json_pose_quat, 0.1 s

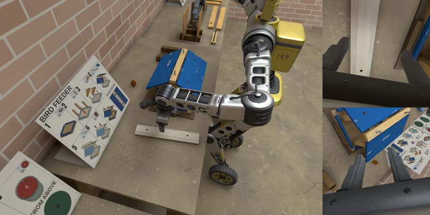R 368 -55 364, 0 70 -71, 0 71 70, 40. L 338 454 105, 10 -26 -96, 9 -96 27, 88. Base. Camera 135 1004 794, 26 -64 -72, -93 -37 0
{"right": {"position": [0.368, -0.055, 0.364], "rotation": [0.002, -0.001, 0.925, 0.381], "gripper": 0.040}, "left": {"position": [0.338, 0.454, 0.105], "rotation": [0.133, 0.989, 0.053, 0.043], "gripper": 0.088}, "base": [0.000, 0.000, 0.000]}

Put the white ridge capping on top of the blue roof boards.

{"left": {"position": [0.356, 0.460, 0.093], "rotation": [0.058, 0.995, 0.075, 0.021]}}
